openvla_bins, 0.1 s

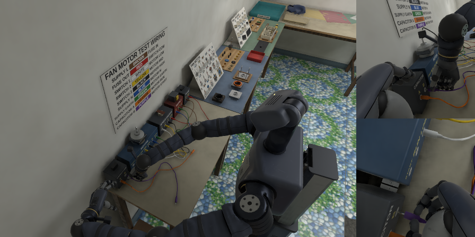R -262 329 1261, -66 69 29, 38 -2 92, 1, tips 19 34 106, 19 56 107, 7 45 63, -10 43 56, -22 42 51. L -296 359 1074, 35 23 91, 13 95 -29, 96, tips 15 12 123, 21 -106 124, 4 -106 125, -13 -107 122, -28 -104 102. Camera 1166, 1 -71 -70

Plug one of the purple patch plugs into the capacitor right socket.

128 128 128 128 128 128 1 128 128 128 128 128 128 128 128 128 128 128 128 128 128 128 128 128 128 128 128 128 255 128 128 128 128 128 128 128 128 128 128 128 128 128 128 128
